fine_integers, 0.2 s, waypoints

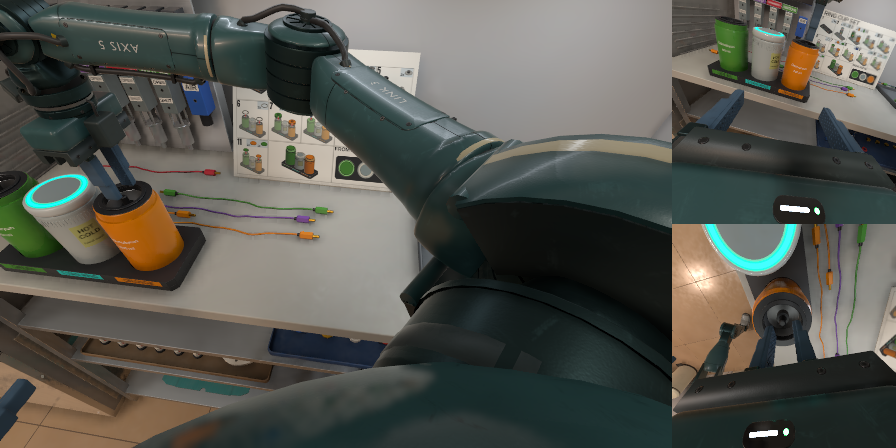R 579 -110 184, 0 0 -100, 56 -83 0, 25. L 433 129 128, 66 -73 -17, -74 -67 0, 105. Base. Head -48 46. Camera 83 -59 479, 47 -52 -72, -74 -67 0
57905,-11048,18420,30035,9146,67,2483,43326,12915,12829,18965,-8391,15871,10510,0,0,0,-8324,7980

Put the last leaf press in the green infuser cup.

55660,-14302,19486,30026,9241,-30,2483,43348,12867,12790,18974,-8394,15865,10510,52,31,0,-8310,7977
